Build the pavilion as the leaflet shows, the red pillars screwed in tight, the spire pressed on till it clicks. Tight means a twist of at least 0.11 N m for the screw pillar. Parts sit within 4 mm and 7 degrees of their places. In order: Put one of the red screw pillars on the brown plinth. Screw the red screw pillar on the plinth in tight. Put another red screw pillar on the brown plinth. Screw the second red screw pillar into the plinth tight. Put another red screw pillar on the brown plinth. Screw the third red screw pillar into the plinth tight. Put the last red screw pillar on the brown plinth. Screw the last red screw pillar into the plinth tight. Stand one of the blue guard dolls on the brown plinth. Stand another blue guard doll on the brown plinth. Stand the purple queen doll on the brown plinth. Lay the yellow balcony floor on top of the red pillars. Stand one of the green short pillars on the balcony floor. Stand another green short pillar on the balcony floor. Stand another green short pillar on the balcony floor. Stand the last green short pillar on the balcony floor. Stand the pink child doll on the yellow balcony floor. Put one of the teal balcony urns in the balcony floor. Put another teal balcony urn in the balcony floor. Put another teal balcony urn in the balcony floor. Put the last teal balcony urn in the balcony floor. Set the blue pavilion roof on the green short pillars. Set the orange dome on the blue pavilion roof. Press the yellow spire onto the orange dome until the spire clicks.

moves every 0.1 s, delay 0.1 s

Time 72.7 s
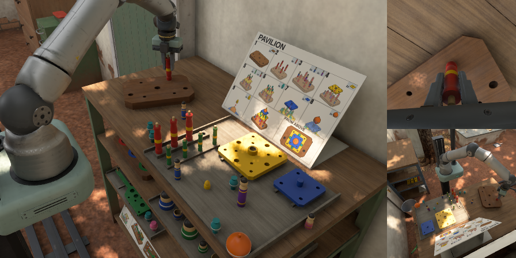C536 R472646561499600501597502474021e442551484

R499501500500510500500
R499501500500516500500
R499501500500521500500
R499501500500523500500
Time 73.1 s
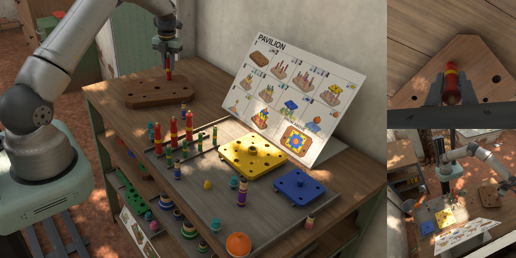C536 R472646561499600501590502457022e441551485

R500501500500522500500
R500501500500518500500
R500501500500513500500
R500501500500507500500
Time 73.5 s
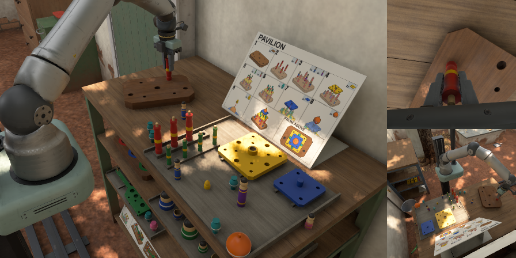C536 R471646561499600501574502433022e439550485

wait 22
R500501500500500500492
hold
R500501500500501500500
hold
R500500500500501500500
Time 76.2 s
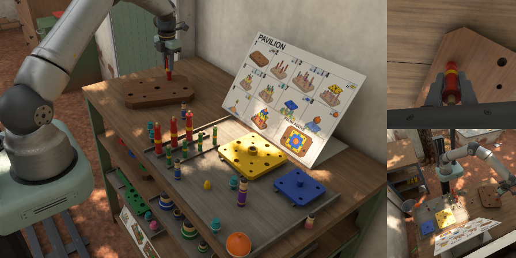C536 R471646561499600501571502429021e439550486

R500500500500502500500
hold
R500500501
R500500501500502500500
hold
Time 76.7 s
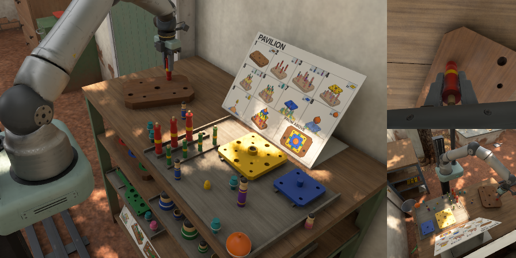C536 R471646561499600501570502428021e439550486

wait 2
R500501501500501500500
hold
R500501500500502500500
hold
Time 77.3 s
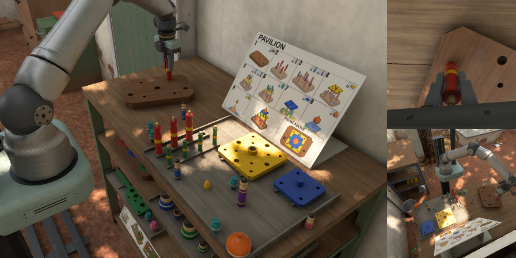C536 R471646561499600501568502427021e438551486

hold
R500501500500502500500
R500500500
hold
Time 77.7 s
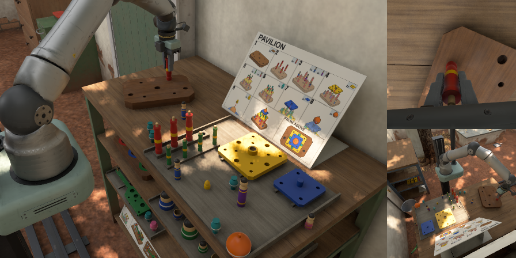C536 R471646561499600502567502425021e438550486

hold
R500500500500501500500
R499500500500502500500
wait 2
R500500500500502500500
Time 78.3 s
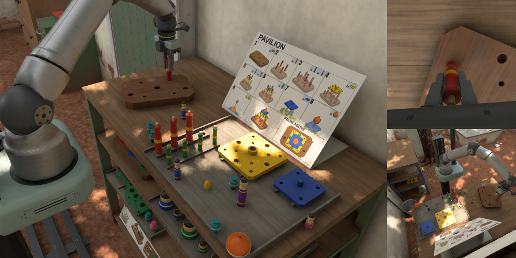C536 R471646561499600502566502425021e438550486

hold
R500501500500502500500
hold
hold
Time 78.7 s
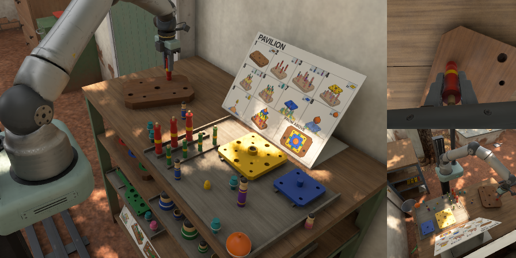C536 R471646561499600502564502423021e438550486

R500501501500502500500
R500501501500503500500
R500501500500503500500
R499501500500503500500
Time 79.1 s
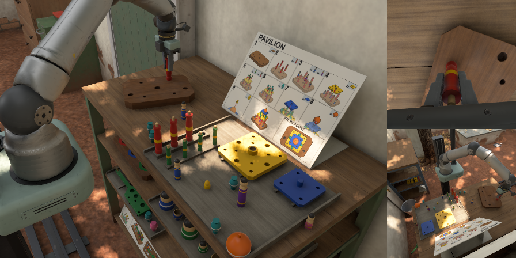C536 R471646561499600502562502422021e438550486

R499501500500503500500
R499501500500503500500
R499501500500503500500
hold
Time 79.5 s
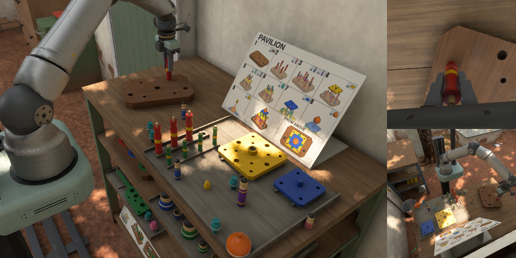C536 R471646561499600502559502420021e438550486

R499501500500502500500
hold
hold
R499500500500501500500
R500500500500502500500
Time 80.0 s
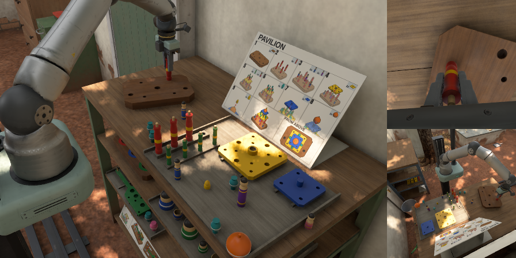C536 R471646561499600502558502418021e437550486

R500500500500503500500
R500501500500503500500
R500500500500503500500
R500500500500503500500
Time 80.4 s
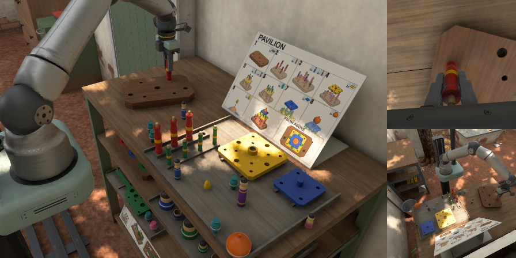C536 R471646561499600502555502417021e437550486

R500500501500503500500
hold
R500501500500502500500
hold
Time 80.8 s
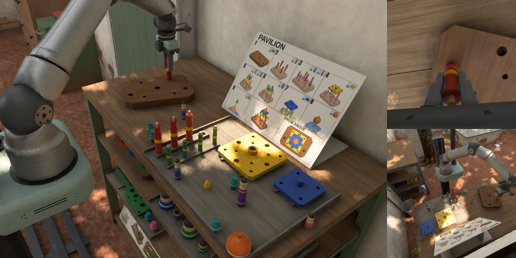C536 R471646561499600502553502415021e437550486

hold
R500501501500502500500
hold
R500501500500503500500
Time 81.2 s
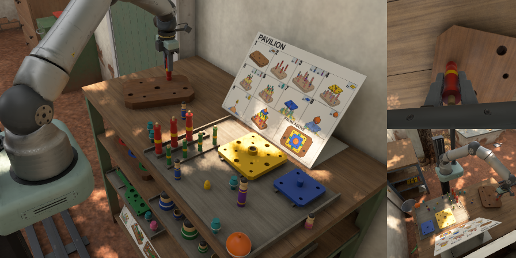C536 R471646561500600502552502414021e437550487

R500501500500503500500
R500501500500503500500
R499501500500503500500
R499501500500503500500
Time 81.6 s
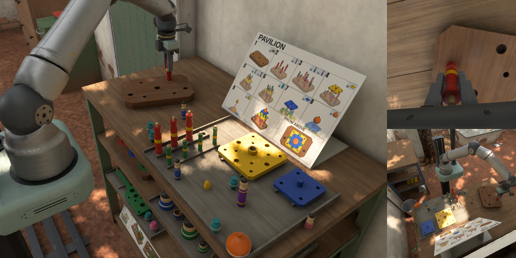C536 R471646561500600502549502413021e437550487

R499501500500503501500
hold
hold
R500501500500503500490
